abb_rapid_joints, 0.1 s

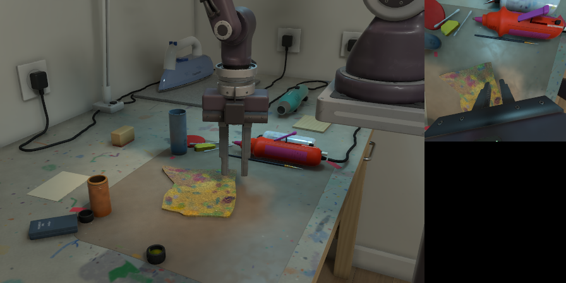R joints -2 55 -1 145 -3 -21 -106, 344 -41 38, 0 0 -100, -94 -35 0, 24. Camera 72 601 381, 41 -83 -38, -90 -44 -1
MoveAbsJ [-2.4,55.1,-1.3,145.5,-2.9,-20.5,-106.1], vmax, fine, tool0;
g_MoveTo 24.2;

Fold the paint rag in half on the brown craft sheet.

MoveAbsJ [-2.6,58.3,-1.5,144.3,-2.8,-22.5,-106.1], vmax, fine, tool0;
